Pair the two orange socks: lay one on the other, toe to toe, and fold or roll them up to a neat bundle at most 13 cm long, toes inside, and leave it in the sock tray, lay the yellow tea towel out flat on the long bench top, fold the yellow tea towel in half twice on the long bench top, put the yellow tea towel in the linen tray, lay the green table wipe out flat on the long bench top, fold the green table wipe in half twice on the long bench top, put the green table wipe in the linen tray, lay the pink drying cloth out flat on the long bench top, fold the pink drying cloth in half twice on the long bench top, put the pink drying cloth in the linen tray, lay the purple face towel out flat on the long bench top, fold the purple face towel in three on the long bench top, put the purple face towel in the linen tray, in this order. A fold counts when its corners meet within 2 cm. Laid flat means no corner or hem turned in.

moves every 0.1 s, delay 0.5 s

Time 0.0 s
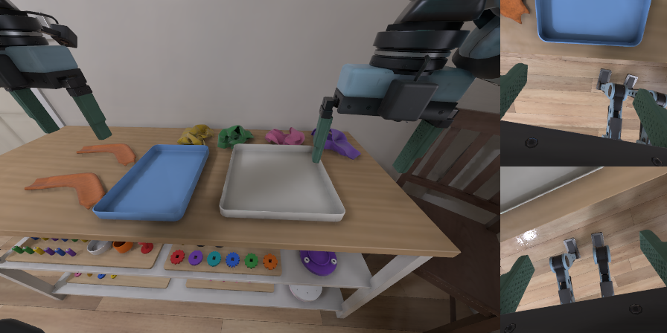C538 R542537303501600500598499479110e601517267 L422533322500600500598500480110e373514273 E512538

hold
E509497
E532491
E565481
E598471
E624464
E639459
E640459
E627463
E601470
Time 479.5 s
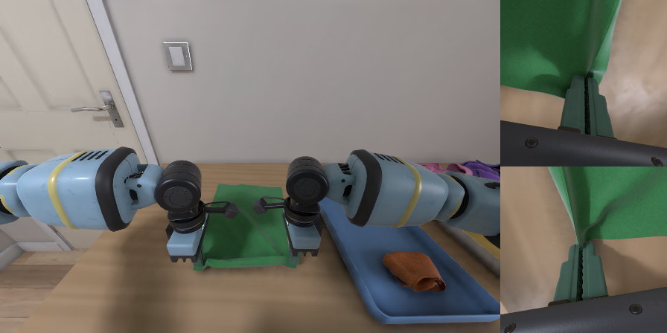C533 R528599306499600490500510600002e600543287 L471600305500600497500497400002e398534284 E500532

R501500495501500500514 L499501496501500500514
R500499495e502495499 L500501496
R500500494501500500509 L500501496501500500521
R500500495 L500501496
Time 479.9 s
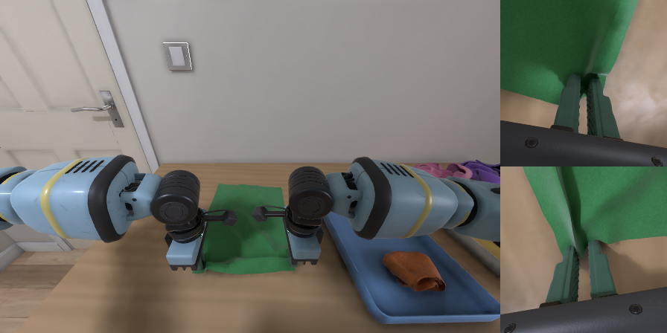C533 R528601306500600502500498600010e602543286 L471602305499600502500502400007e397534284 E500532

R500500495501500500510 L500501496501500500520
R500499495 L500501496
R500499495501500500509 L500501496501500500507
R500500495 L500501496
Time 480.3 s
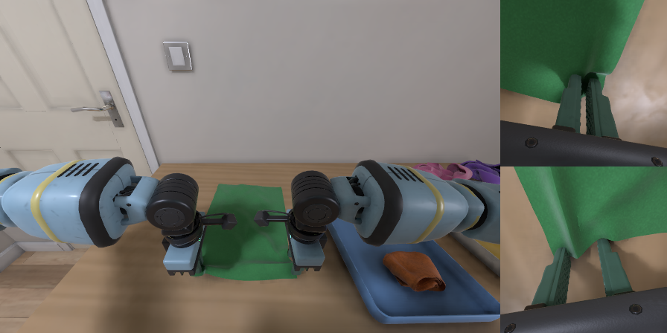C533 R528601304500600504500496600039e603542285 L470602303499600504500504400015e396534283 E500532

R500498495 L499500497
R501490497 L498492498
R503481500500500500496 L497483501
R509475506500500501500 L494476507501500498500
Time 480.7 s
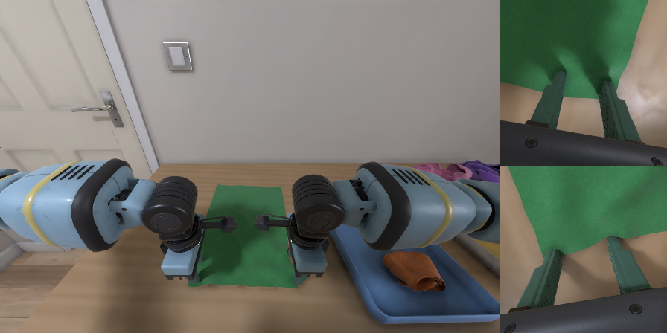C533 R528600302500600505500495600058e603541285 L470601301499600505501505400042e396534283 E500532

R514474513499500502493 L489474514500500497500
R516477521499500503500 L484477521499500497500e488490489
R517481527499500503497 L482481526499501497500
R517484529499500503500e508494494 L482485529499501497500
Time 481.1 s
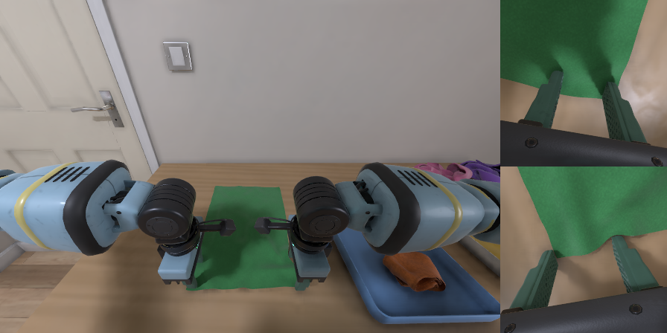C533 R529598300500600505500495600058e604539284 L470599300499600505500505400042e395532282 E500532

R516485530500500503500 L484487531499500498500
R515487531500500502500 L486490531500500498500
R513489532500500502493 L489492532500500498500
R510491533500500502500 L489494534500500498500
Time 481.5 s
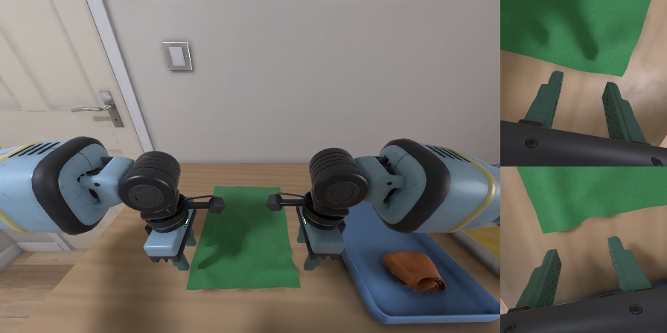C533 R536586309496600504500496600047e609536281 L463588308504600504500504400042e389528278 E500532

R509494533500500502500 L490496534501500498500
R507497526 L492498527
R504499517501500501500e495497503 L496499518500500499500
R502499509 L499500509e504497503
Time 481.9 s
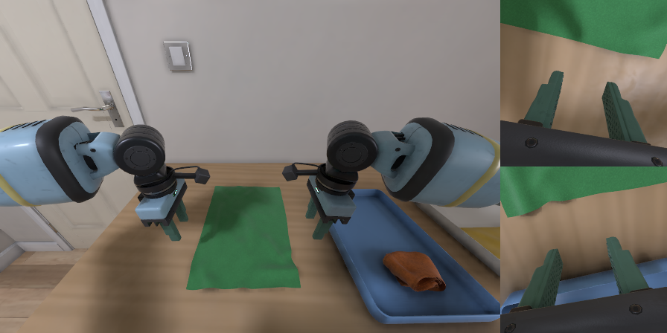C533 R541581320492600504500496600041e610535280 L458584320507600503500503400042e389529277 E500532

hold
L500499500
hold
R497501500 L502500500
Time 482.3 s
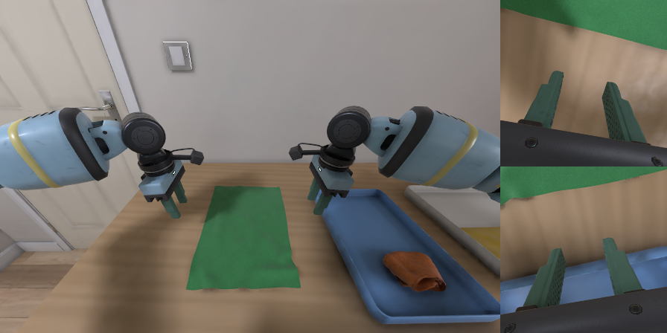C533 R545578333489599503500497600040e608535282 L454582333510599503500503400042e392530280 E500532

R486504500500500498500 L512502501500500502500
R473508499499501497500 L523505502500500503500
R468513500498501497500 L527509503499501504500
R469517500498501496500 L525513503498501504500
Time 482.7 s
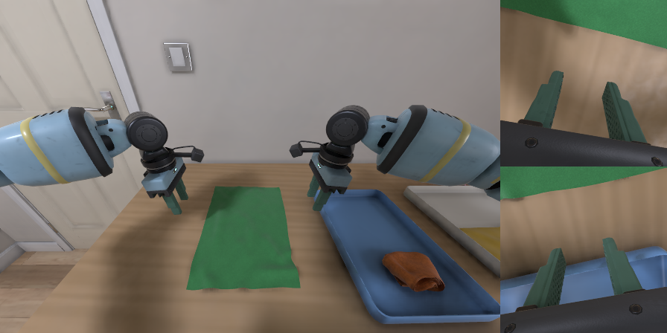C533 R545579334489599504500496600040e607534282 L454583334510599503500503400042e392530280 E500532

R473523499499501495500 L522519501499501504500
R478527499499501495500 L517525500499501504500
R488531500499501497500 L509529500499501504500e513509507
R496532500500501498500e495512503 L503531500
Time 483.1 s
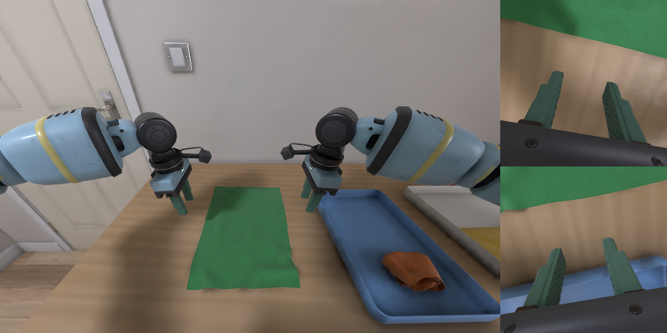C533 R537581334492600503501497600040e600535287 L460584335507600503499503400042e399530284 E500532

R500525499 L501524500
R500512500500500500500 L500513500
R500508500 L500507500
R500506500 L500505500
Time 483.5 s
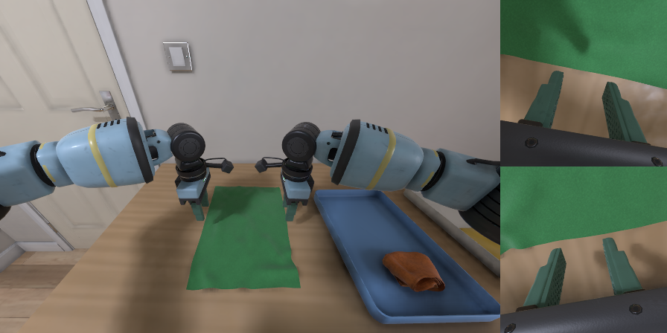C533 R527591334499600501502499600040e590540291 L469593335501600501498501400042e408534289 E500532

hold
hold
R501502500500500500495 L500503500500500500492
hold
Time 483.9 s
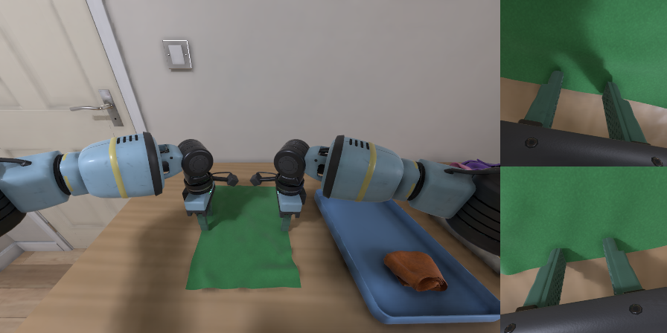C533 R526599333500600500503500600040e589542291 L469600335500600500497500400042e408536289 E500532

R500502500500500500495
hold
R500502501500500500494 L500503500500500500494
hold
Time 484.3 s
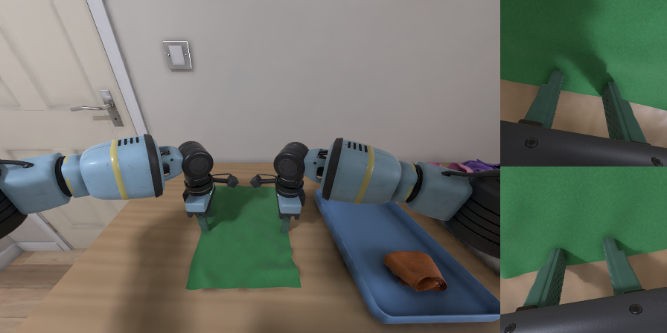C533 R526600333500600501503499600039e589542291 L469601335500600501497501400041e408536289 E500532

hold
hold
R500502500500500500494 L499503500499500500495
hold
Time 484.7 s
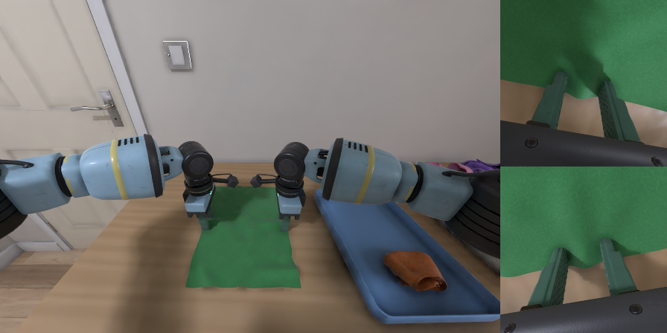C533 R526600334500600501503499600028e589542291 L469601335500600501497501400028e408536289 E500532

L500503500500500500497
hold
hold
R500502500499500500495 L499503500500500500497
hold
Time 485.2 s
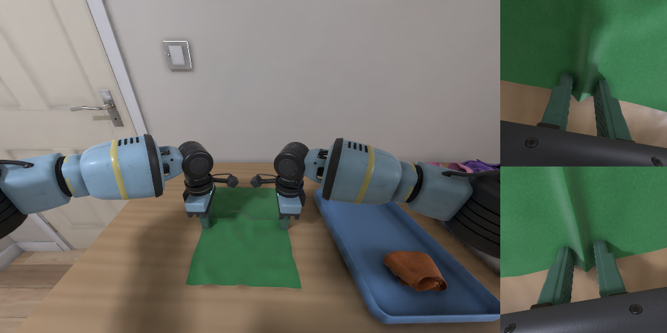C533 R526600333500600501503499600022e589542291 L469601335500600500497500400021e408536289 E500532

R500502500500500500500 L499503500499500501497
hold
L500503500500500500500
hold
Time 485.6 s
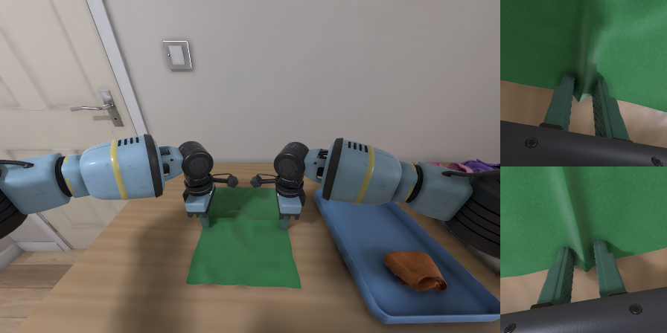C533 R526600333500600500503500600018e589542291 L469601335500600501497501400018e408536289 E500532

hold
hold
L499503500500500500505
hold
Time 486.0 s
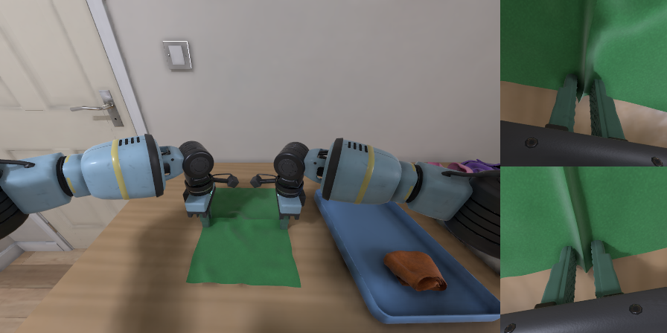C533 R526600333500600501503499600018e589542291 L469601335500600501497501400015e408536289 E500532

L500503500499500500497
hold
hold
hold
hold
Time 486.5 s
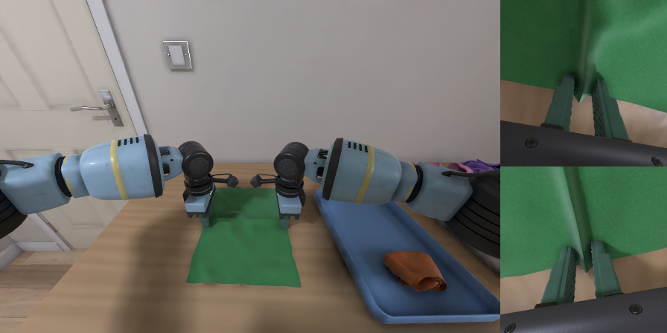C533 R526600333500600501503499600018e589542291 L469601335500600501497501400020e408536289 E500532

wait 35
R501502500500500500494 L499503499500500500494
hold
hold
hold
R500502500
hold
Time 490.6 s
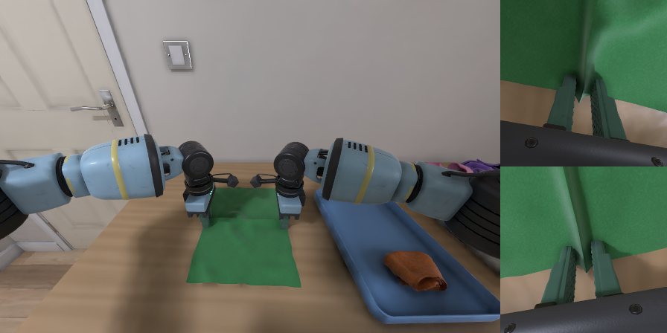C533 R526600333500600501503499600018e589542291 L469601335500600500497500400017e408536289 E500532

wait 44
R500502500500500500496 L500503500500500501497
hold
L499503500499500500497
hold
L499503500500500500506
R500502500499500500495 L499503500500500500495
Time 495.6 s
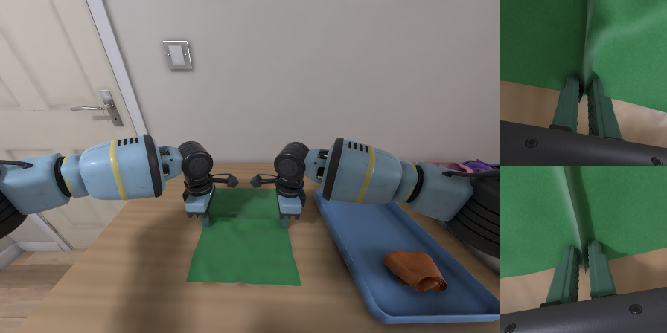C533 R526600333500600501503499600012e590542291 L469601335500600501497501400010e408536289 E500532

hold
hold
hold
hold
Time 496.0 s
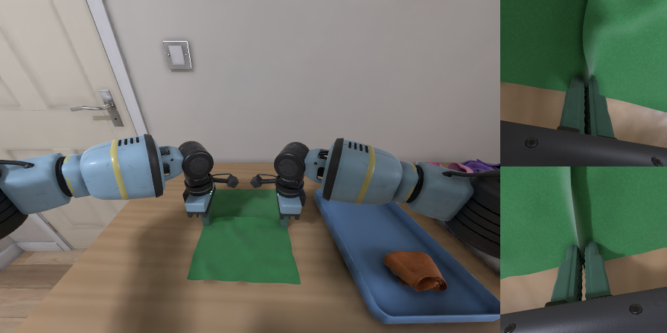C533 R526600333500600501503499600006e590542291 L469601335500600500497500400003e408536289 E500532

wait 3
R500495500 L500496500
R501487500 L500489500
R501478501501500500500 L500480500
R501474500 L499475500501500500500e498485497
R500473500501500500500 L498472500
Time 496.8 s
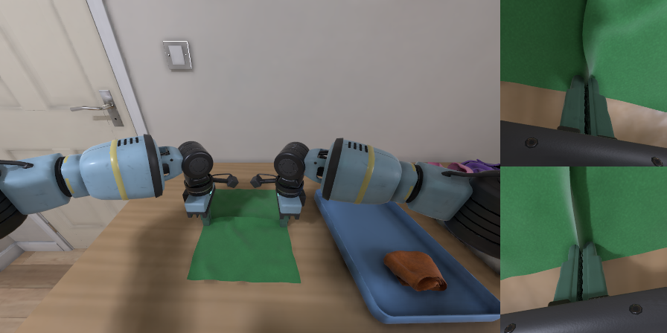C533 R526600333500600500503500600002e589542291 L469601335500600500497500400002e408536289 E500532

R500473500502500500500e500483498 L499473500502500500500
R499472500 L500473500502500500500
R499472499502500500500 L501472500502500500500
R499474499502500500500 L500474500502500500500
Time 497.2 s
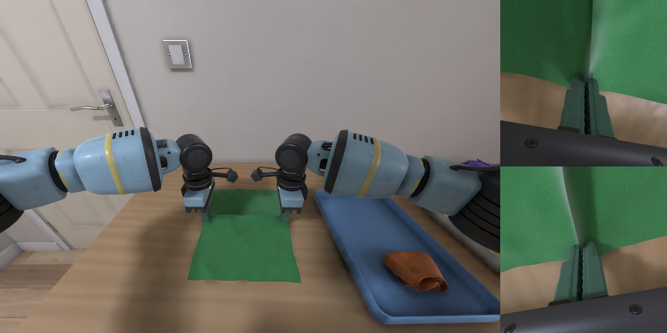C533 R527590333500600501503499600002e590538290 L469592335500600501497501400002e408532288 E500532

R500473501503500500500 L500473500503500500500
R499473502503500500500 L500472500503500500500
R499473502504500499500 L500472502504500500500
R499472505505499499500e497483497 L501473505505500500500
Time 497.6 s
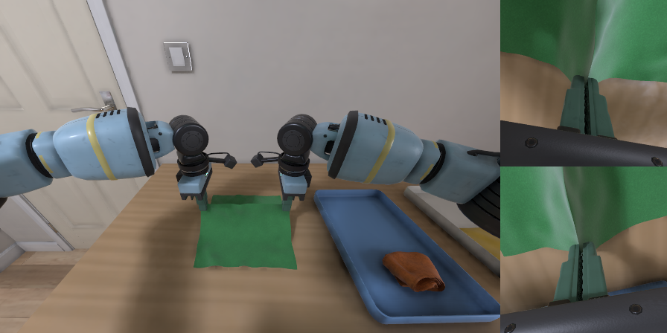C533 R526581334500600504503496600002e590533290 L469583335500600504497504400002e407527287 E500532

R500473509506499500500 L501474508506499500500
R501476514507500500500 L501476512507499500500
R502479518507500500500 L501478516507499500500e505488497
R501485523508499500500 L500485521508499500500
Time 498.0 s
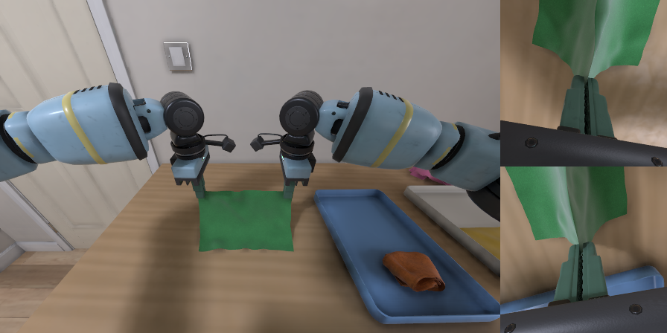C533 R526568334500600510503490599002e589528289 L469569336500600510497510400002e407522286 E500532

R500491528510499500500e494494500 L500491525510499500500
R500495530510499500500 L500496528509500500500
R501497530508499500500 L500498528508500500500
R502499530507499500500 L501499529508499500500
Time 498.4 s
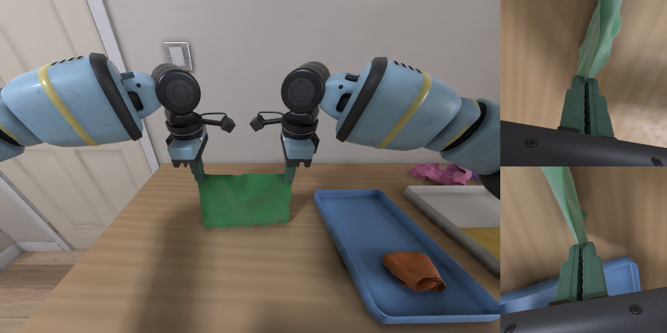C533 R527558340500598518502482598002e588522288 L469560340500598518499518402002e408517285 E500532

R502499528507500500500 L502498528507499500500
R502499521505500500500 L502498521505500500500
R501500513503500500500 L501499514503500500500
R500500506502500500500 L500500507502500500500
